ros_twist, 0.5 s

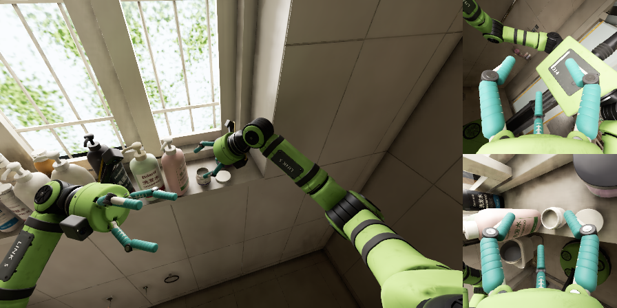R 616 -85 101, 46 54 -70, 43 -83 -35, 86. L 342 41 258, -54 -83 17, -16 30 94, 88. Camera 131 -24 550, 73 -22 -65, -29 -96 0

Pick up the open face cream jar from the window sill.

right_twist: {linear: {x: 0.002, y: 0.003, z: -0.002}, angular: {x: 0.00, y: 0.00, z: 0.00}}
right_gripper: {position: 0.086}
left_twist: {linear: {x: 0.001, y: -0.001, z: 0.002}, angular: {x: -0.01, y: 0.02, z: -0.01}}
left_gripper: {position: 0.088}
